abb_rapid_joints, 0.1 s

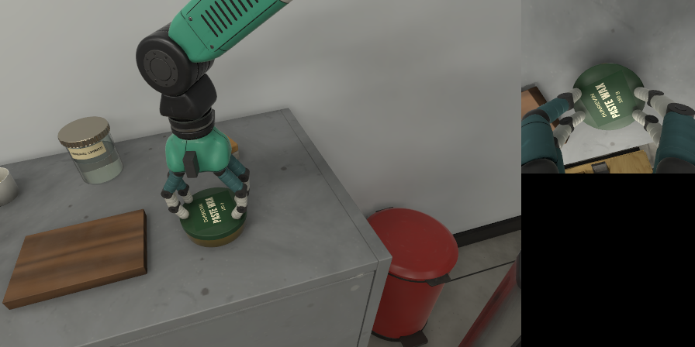R joints 79 58 67 0 55 165, 174 -605 48, 0 0 -100, -44 90 0, 73, tips 19 -45 147, 18 44 146, -18 44 146, -18 -43 146. Torso joints 880. Camera 471 -304 447, -64 -42 -64, -50 86 -7
MoveAbsJ [79.3,58.4,66.9,0.0,54.7,164.6], vmax, fine, tool0;
g_MoveTo 72.9;
Set_thumb [18.6,-44.6,146.8];
Set_index [18.4,44.3,146.0];
Set_middle [-18.4,44.1,146.0];
Set_ring [-18.4,-43.1,146.0];
Set_torso [880.2];

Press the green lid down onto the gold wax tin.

MoveAbsJ [79.2,60.5,67.3,-0.2,52.2,164.9], vmax, fine, tool0;
g_MoveTo 73.3;
Set_thumb [18.2,-45.1,146.8];
Set_index [18.4,44.4,147.7];
Set_middle [-18.4,44.5,147.4];
Set_ring [-18.4,-47.2,147.9];
Set_torso [878.8];
